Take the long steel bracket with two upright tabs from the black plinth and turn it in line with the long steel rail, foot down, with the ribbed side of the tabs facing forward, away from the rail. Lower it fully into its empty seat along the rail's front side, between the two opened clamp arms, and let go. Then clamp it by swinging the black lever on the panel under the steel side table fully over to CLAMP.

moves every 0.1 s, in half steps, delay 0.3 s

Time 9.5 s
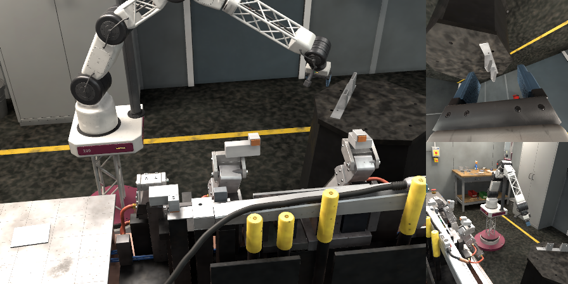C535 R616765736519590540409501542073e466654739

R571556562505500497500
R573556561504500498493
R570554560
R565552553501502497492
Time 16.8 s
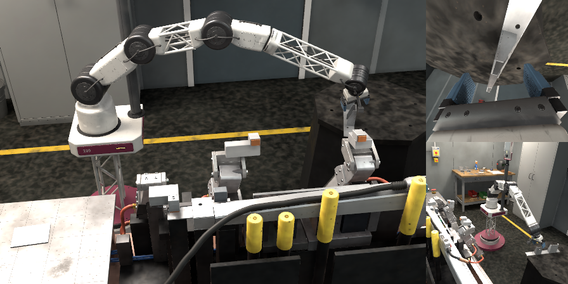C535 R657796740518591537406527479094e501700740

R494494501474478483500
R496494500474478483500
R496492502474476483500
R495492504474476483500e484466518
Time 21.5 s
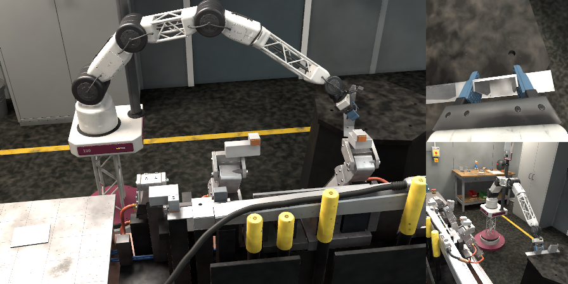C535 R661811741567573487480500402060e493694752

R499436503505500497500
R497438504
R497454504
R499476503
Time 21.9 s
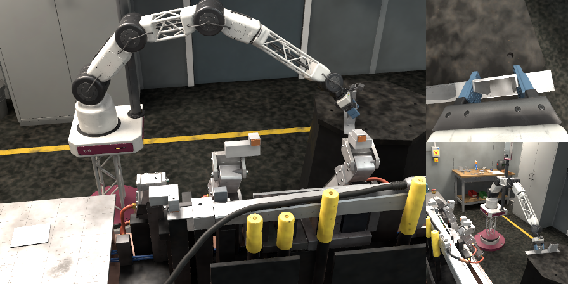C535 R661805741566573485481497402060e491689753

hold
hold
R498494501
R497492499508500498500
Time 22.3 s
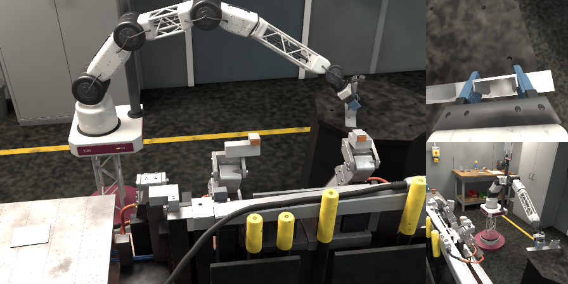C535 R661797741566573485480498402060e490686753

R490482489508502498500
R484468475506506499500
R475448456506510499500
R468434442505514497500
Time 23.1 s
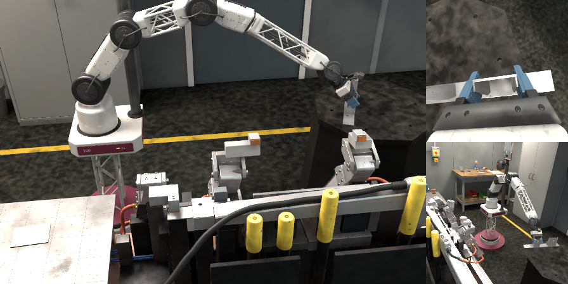C535 R655786730566573480472499404060e482677748

R460424428506516499500e456462477
R459424427505516497500e456464477
R459424427505516497500e458460478
R458424425504516498500e460458477
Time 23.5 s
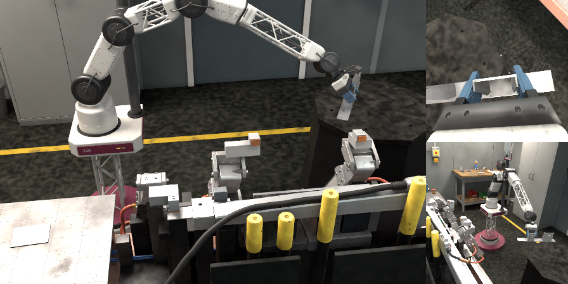C535 R646771714562574473461500408060e473667743

R458426425504518498500e463460478
R458426425505518497500
R457428423505518497500
R457426423505516497500
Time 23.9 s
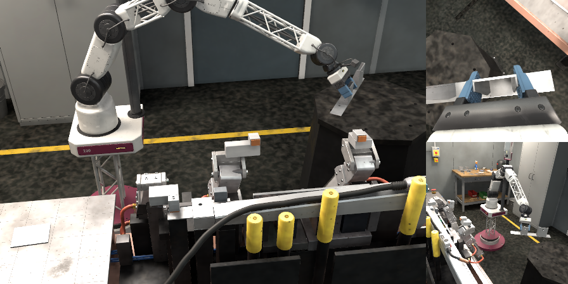C535 R638755698558573465450499413060e464659738

R456432421505516497500
R455434419505518497500
R456434421505518497500
R455436419505518496500
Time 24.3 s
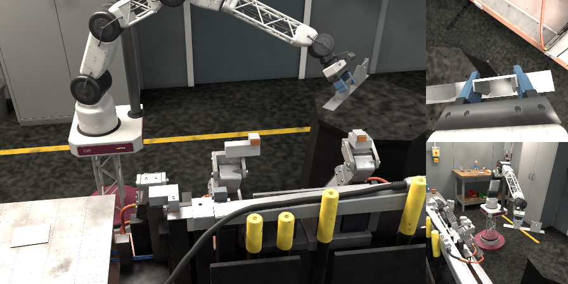C535 R628741681553574458439499421060e457652733

R455436417505518496500
R454440416503518496500
R454444416503520496500
R451448415505520496500
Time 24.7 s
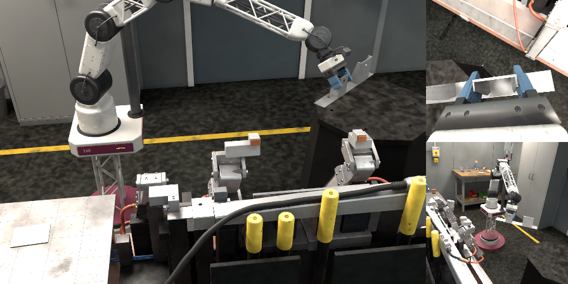C535 R619728663547574452429499430060e450647728

R451448415505518496500
R452448412503518496500
R451452410503520496500
R449458411503520496500
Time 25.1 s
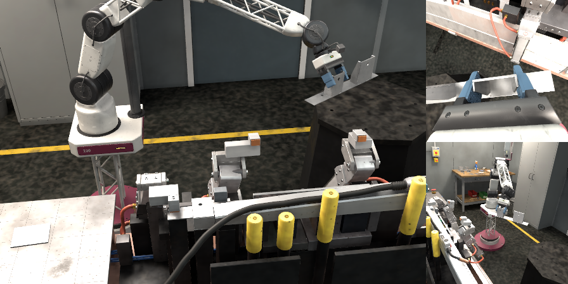C535 R608717644539574446419499441060e445643723

R448460409503520496500
R450462408503520496500
R449466407504520494500
R450472408504520494500
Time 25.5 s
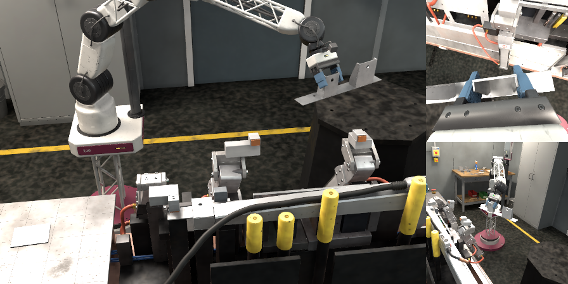C535 R597708625530574440411498454060e441642717

R448474407502520495500
R447474406501520497500
R447476406500520496500
R449480405502518495500
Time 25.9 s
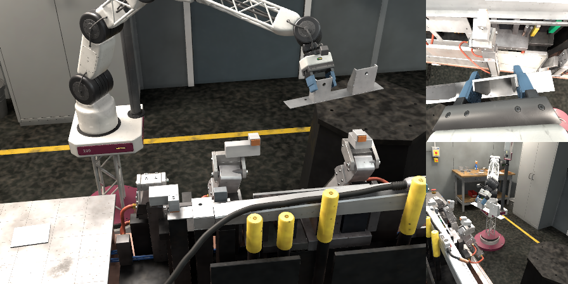C535 R586702605520575437405499468060e439642709

R449484405502516495500
R449486405500512496500
R449486405500508496500
R449488407502506495500
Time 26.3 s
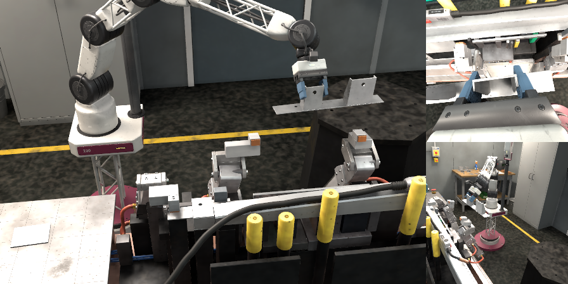C535 R574698584510575435402498483060e438644700

R452490412
R458490420
R467492440
R476492458
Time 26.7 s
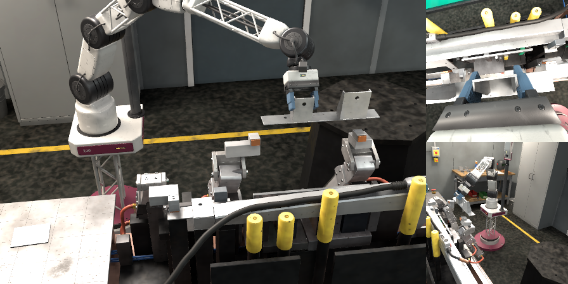C535 R563696563506575434401498489060e436647691

R488494479
R497496495499500494500
hold
R502494504499500494500
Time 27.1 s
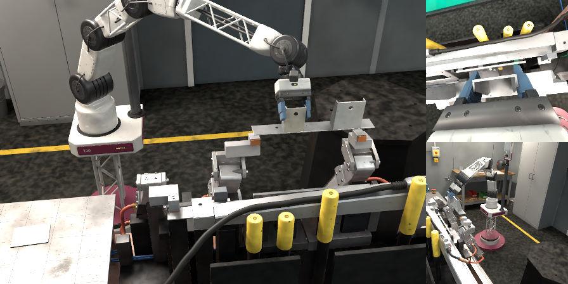C535 R556696551506575434401498489060e435648686

R501496502499500494500
hold
R502496499499500494500
R502502486
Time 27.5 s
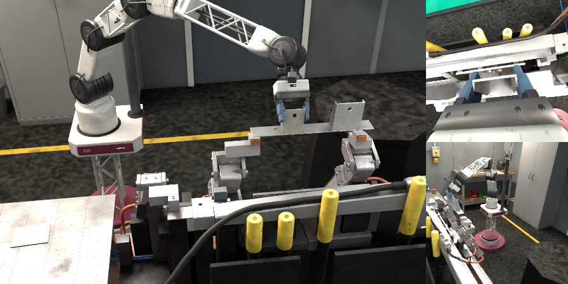C535 R556696551506574433401499489060e435648686

R501510469
R501522446
R503528430
R503540421
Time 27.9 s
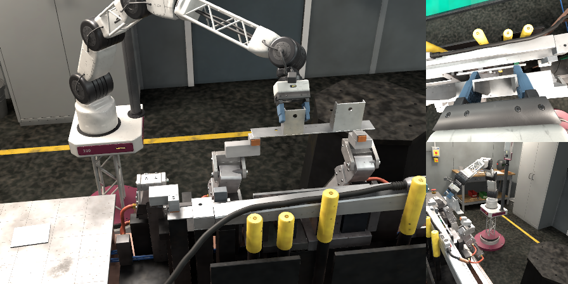C535 R556697548507574433401500489060e436650684

R502548424
R500568449e515550462
R497586475e509538481
R498590492e506524489
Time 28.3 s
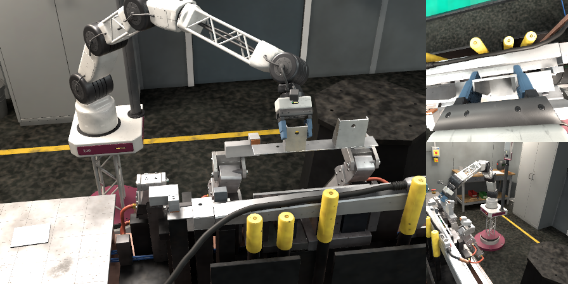C535 R557705533507574433401500490060e441660673

R499582494e506516490
R500566496e506514490
R498556496e505514491
R502542495e506512490
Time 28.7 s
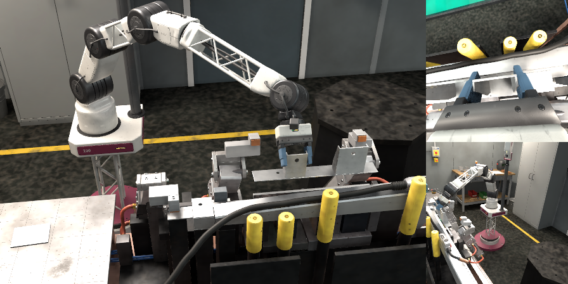C535 R556724527506574433401499490060e442667669

R503532492e508512489
R506528493e509514491
R507524497e508512494
R508522498e508510494
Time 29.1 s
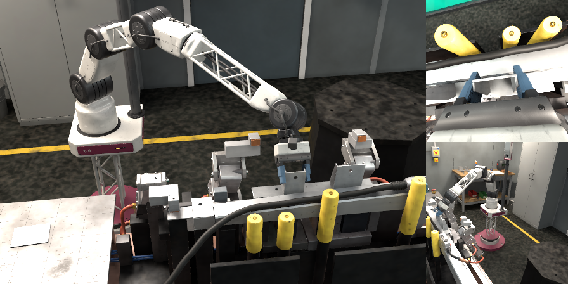C535 R556736526507574433401499490060e444671667

R506518499e507508497
R504510498e505504497
Re503500496
R501504497500500496500
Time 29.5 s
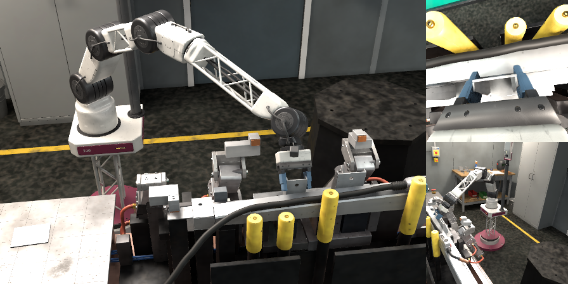C535 R558741526507574434401500490059e445673667

hold
hold
R500500500
R500502500500500500524
R500500500
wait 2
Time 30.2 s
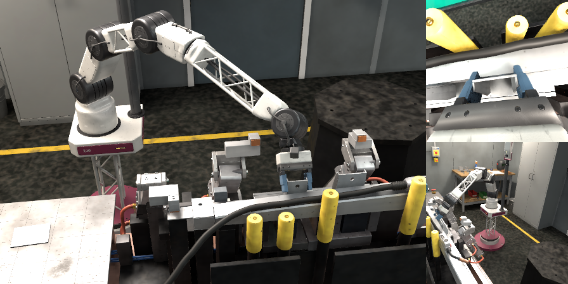C535 R558741526507574433401500490059e445673667

hold
hold
hold
hold
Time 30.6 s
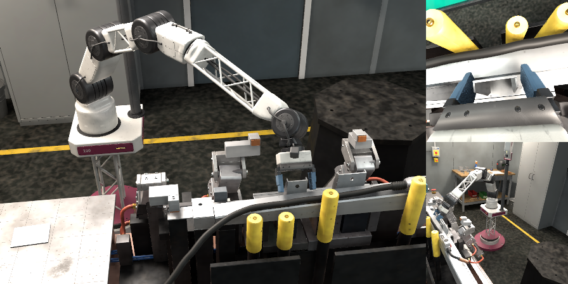C535 R558741526507574433401500490084e445673667

R499484512
R498466523
R497442537501500497500
R494434549500500496500
R492422563500502491500
R492422572499502485500
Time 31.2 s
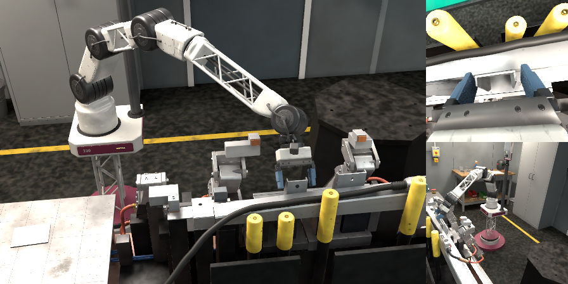C535 R558736529507574433401500490084e443668670

R492424577501502479500
R490430582501504475500
R484438583502504472500
R476442584503506470503
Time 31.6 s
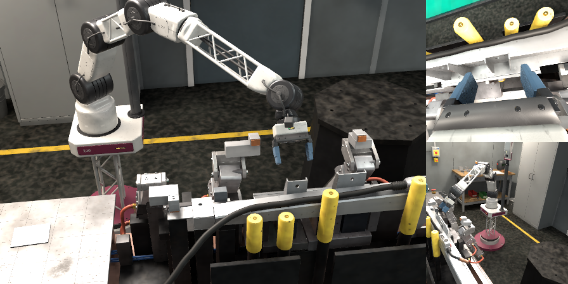C535 R556720543513572432401509491084e435654683

R460454583505508469500e430424568
R443464580508510470495e423424567
R428480572511512471500
R417492563512514474492
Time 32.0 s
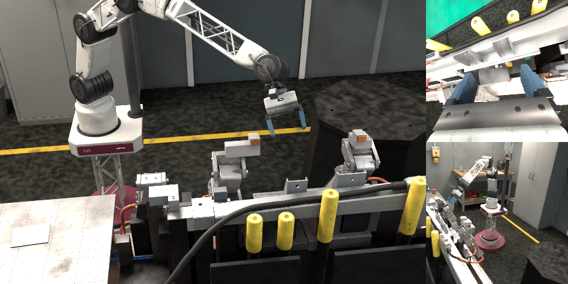C535 R552707561526569433405530495084e422639698

R410502558511514477500
R407502557511514477486
R408506554511514477500
R407506552513516476497
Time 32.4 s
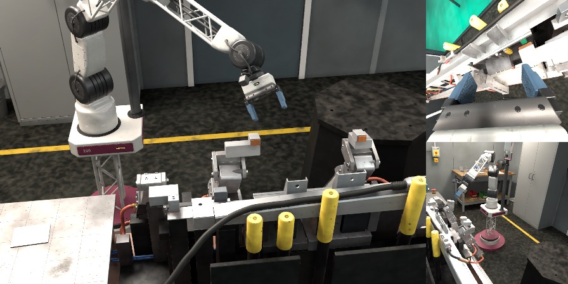C535 R536703576534567434413550506081e404628711

R407510551513516476500
R406514549513516476497
R405522542513518476500
R405530538514520478500
